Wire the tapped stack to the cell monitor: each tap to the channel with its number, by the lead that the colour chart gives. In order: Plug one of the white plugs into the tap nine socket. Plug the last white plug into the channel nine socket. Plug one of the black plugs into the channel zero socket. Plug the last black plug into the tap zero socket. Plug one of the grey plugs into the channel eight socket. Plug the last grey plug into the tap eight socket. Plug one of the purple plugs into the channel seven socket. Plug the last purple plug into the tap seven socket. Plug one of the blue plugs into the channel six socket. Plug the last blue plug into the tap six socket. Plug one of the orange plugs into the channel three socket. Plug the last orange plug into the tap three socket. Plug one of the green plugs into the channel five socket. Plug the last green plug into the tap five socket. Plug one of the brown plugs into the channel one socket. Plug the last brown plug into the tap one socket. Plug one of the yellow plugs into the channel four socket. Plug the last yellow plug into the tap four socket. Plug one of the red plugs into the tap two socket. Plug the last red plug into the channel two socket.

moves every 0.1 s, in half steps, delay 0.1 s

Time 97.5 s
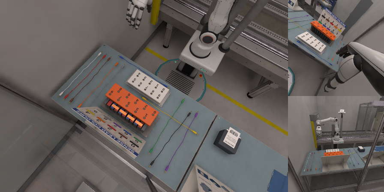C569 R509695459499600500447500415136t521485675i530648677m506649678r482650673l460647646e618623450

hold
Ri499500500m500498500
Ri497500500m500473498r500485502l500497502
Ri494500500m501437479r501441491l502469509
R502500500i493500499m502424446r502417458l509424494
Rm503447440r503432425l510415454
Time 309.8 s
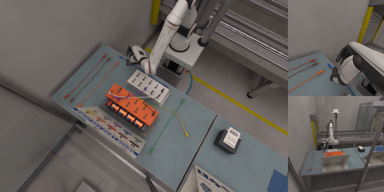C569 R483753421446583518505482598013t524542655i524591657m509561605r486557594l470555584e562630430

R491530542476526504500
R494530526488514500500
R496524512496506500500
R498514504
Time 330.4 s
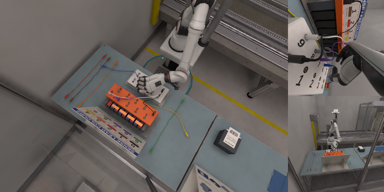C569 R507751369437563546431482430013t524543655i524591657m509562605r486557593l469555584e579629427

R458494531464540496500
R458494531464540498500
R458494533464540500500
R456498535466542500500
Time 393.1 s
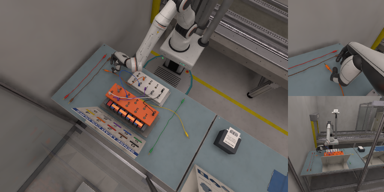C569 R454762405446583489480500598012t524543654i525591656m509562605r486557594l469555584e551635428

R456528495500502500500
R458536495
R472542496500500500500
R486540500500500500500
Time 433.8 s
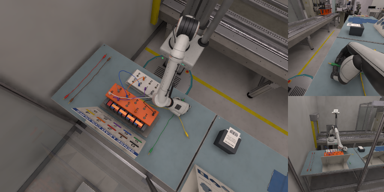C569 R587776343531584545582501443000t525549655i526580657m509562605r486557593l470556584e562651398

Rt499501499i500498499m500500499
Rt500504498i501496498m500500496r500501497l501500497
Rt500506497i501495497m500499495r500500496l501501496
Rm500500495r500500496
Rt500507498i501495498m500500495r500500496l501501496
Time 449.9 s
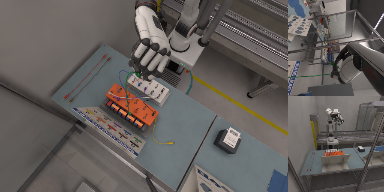C569 R499612312455564437556466425000t526552655i529577657m510564588r485561579l469560572e569625443

R367508576498522496500t503518490i493482487
R365518576500522494500
R365530574502522494500t507517491i500482488
R371548570502520492500
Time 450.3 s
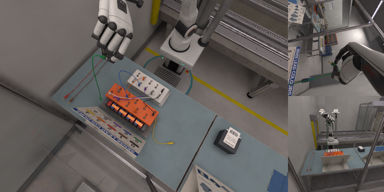C569 R467614331448565445541462417000t524551655i527578658m510564588r485561579l469560572e559627444

R381562564504516492500t505519490i503484489
R387578561506516492500t499514493i502487493
R395588555508514490500
R411598549510510490500
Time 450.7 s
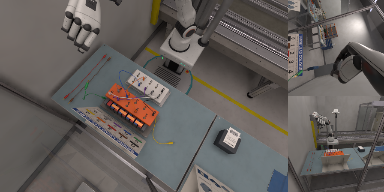C569 R444627344447570452529462412000t528556652i527572654m510564588r485561579l469560572e551630444

R419608547514508490500t500515493
R433614543514506490500i501487492
R448610537514502490500
R474568524t500512494i501489494m500501498r500501498l500501499
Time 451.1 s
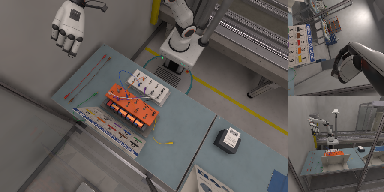C569 R426650355451578461521468408000t527557653i529572655m510564588r485561579l469560572e540636443

R494520508504500500500t499507496i501494497m500501496r500501497l499501497
Rt499502498i501499499r500501497
R506494500t498498500i500502501m500501499r500501499l500500499
Rm500499505r500499503l502498503
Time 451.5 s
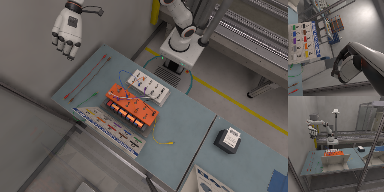C569 R422659358453580464521471407000t526556653i528572655m510565585r486562576l467561569e537638443

Rm500498507r500499502l501499503
R504502502496500498500t499498500i499504500m500498507r500499502l502497503
R504510504490500496500t500492501i499511501m499499508r500497508l501498505
R504522508480502490500t500488501i498517501m499499511r500499509l501497511
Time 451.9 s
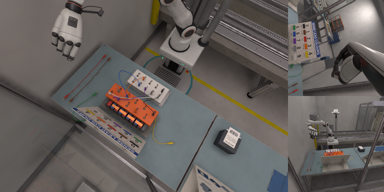C569 R422660358453580463521469407000t524553653i527576656m510563593r486561579l469558572e537638444

R504534510470504486500t500489501i498514501m500499506r500498512l500498506
R504546512460510481500t500494500m500500503l501497505
R506552512454514479500t500498500m500500503r500498505l501499503
R508558512456520479500m500500505
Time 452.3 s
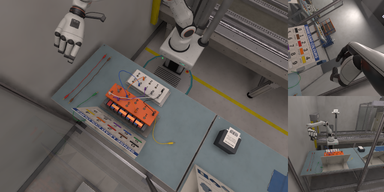C569 R423668358460574446511445417015t524541654i524593657m509562601r486558593l469554582e541635448

R508558510458526479500t500501500i500499499m500500503l501501502
R510558508462530479500m500500502
R510558506468532482500
R512556504474534484500
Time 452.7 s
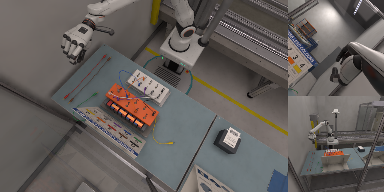C569 R424678360458562434490424435014t524542654i524592657m509562605r486557594l470555584e545632449

R512556504478536484500
R512554502484536486500
R512556500488536486500
R512554500490536486500
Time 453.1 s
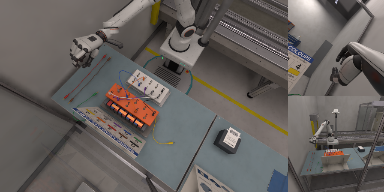C569 R425692361447556437463417458014t524542654i524592656m509562605r486557594l470555584e552630447

R510552500494534484500
R508550500498534482500
R508550500500534482500
R510550498500532482500
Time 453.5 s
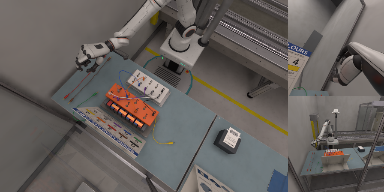C569 R426703362440560447446421473014t524542654i524592656m509562605r486557594l470555584e554629445

R508548498500530482500
R506548498502528480500
R504548500502528476500
R504550500500528474500
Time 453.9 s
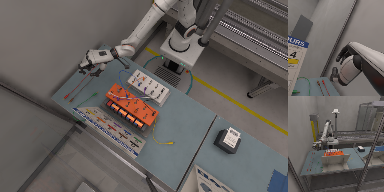C569 R427715363439568460430430487014t524542654i524592656m509562605r486557594l470555584e555629440

R504548500498526474500
R502548500498524474500
R502548500496524472500
R502552502494522470500
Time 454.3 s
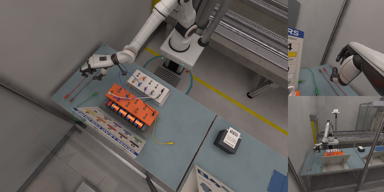C569 R428729364449581471415448505014t524542654i524592656m509562605r486557594l470555584e553632435

R500552502492522468500
R500552504490520468500
R502554506488518468500
R500556508486518468500
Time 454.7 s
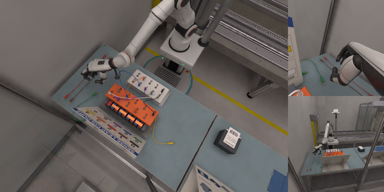C569 R429740364463588471408468520014t524542654i524592656m509562605r486557594l470555584e550634432

R500560506484518470500
R500560504486516474500
R500558502488512478500
R498544500492506486500
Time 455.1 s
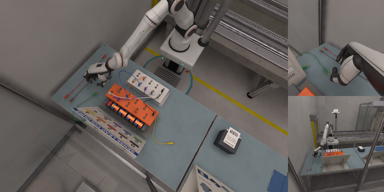C569 R430754365479591465406492535014t524542654i524592656m509562605r486557594l470555584e543639429

R500530500498502492500
R500512500
hold
R502498502
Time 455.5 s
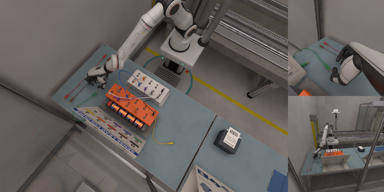C569 R430761364485591462407501537014t524542654i524592656m509562605r486557594l470555584e539642427

hold
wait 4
R502498500
hold
hold
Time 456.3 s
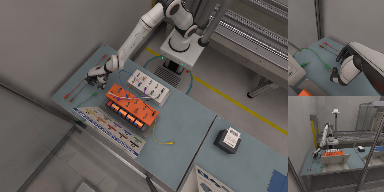C569 R430761364485591462407500537014t524542654i524592656m509562605r486557594l470555584e539642427

hold
R500500496
R496504490
R488512478
R482520470
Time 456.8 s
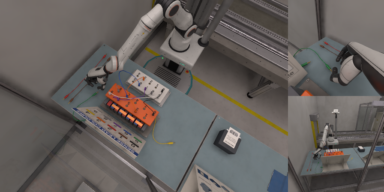C569 R429762362485591462407500537014t524542654i524592656m509562605r486557594l470555584e539643427

R482530466
R484536468500500502500
R490538478
R496536490
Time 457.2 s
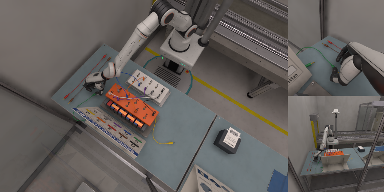C569 R425770355485592463407500537014t524542654i524592656m509562605r486557594l470555584e534649421

R498528498
R500518502
R502512502
R502508502
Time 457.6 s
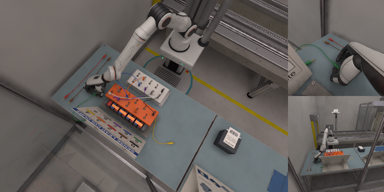C569 R424776354485591462407500537014t524542654i524592656m509562605r486557594l470555584e531653419

hold
Rt500502500i500499500m500500499r500500499
Rt501505498i501495498m500500496r500501496l500501497
Rt501509497i502491497m500499495r500500496l501500496
Rm500500495r500500496l501501496
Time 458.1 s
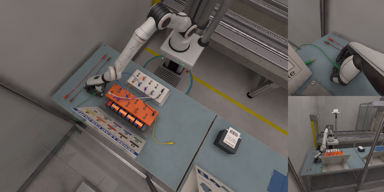C569 R424776354485591462407500537011t525544654i525591656m509562604r486557592l470555583e531654418

Ri500496499m500500495r500500496l501501496
Rt499501501i499499501m500500496r500500496
Rt499498502i499502502m500500496r500501496l500501497
Ri499501502m500500496r500501496l500501497
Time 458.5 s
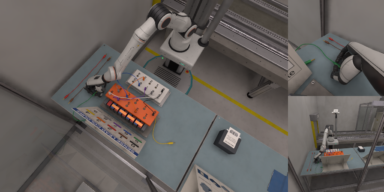C569 R424777354485591462407500537001t525551652i526584654m509561597r486557587l470557578e530654418

R502492502t500499501i500500501m500501497
R502484502498500502500t500500501i500498500m500501499r499502499l500501500
R500468500t500502500
R496454500496500504500t500503500i500497500m500501500r499502499l500501500
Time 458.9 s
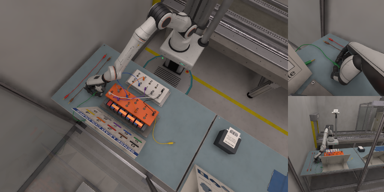C569 R424775354484591462407499537002t525550653i526584655m509562593r486559583l470558575e532652419

R494428496494500508500t499503501i500497501m500500512r500498510l501497509
R494404494492500510500t499503501i500497501
R494386490492500512500t499503501i500496501
R494386490492500512500t500503500i500496500l500500502
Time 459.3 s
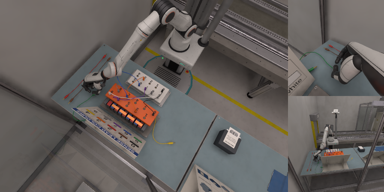C569 R422757353478588457407495537000t524553654i526580656m509562604r486557593l470555584e538645424

R496426492494500508500t500504500i500495500
Ri501495500
Rt500504500
Rt500501500i500498499
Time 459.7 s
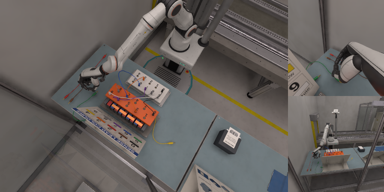C569 R421745351474585455408492538000t524557655i526576657m509562605r486557594l470555585e541642426

Rt500502499i500497498m500500498r500500497l500501497
Rm500500495r500500496l501500496
Rt501502499r500500496l501501496
Rm500500495r500501496l501501497
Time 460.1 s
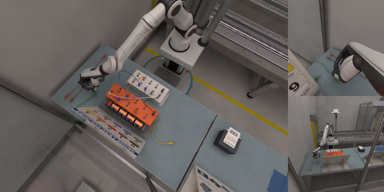C569 R421745351474585455408492538000t524557655i526575657m509562603r486557591l470556582e541642426

R504500506t500501499i500499499m500500498r500501498
R508504514500500498500t500495500i499505500m499500501r500500501l500500501
R516510532498500496500t500488501i498513500m499499505r500500503l500500502
R525522554496500494500t500486502i498515500m500499505r500500503l500499502
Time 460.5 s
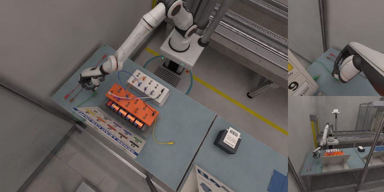C569 R422746353475586455408493538000t524555654i526578657m509562600r486557589l470557580e541640427

R529532566494500494500t500490500m500500503r500500503l500500502
R529542562494500494500m500500503r500500503l500500503
R521546544496500494500t500499499l500500502
R512546522m500500501
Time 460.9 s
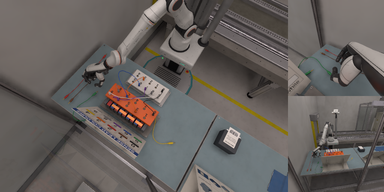C569 R427752364478585452408498538012t524543655i524591657m509562604r486557592l470556583e543638432

R504536504500500498500l501499501
R502526496
R500512498
R502504500
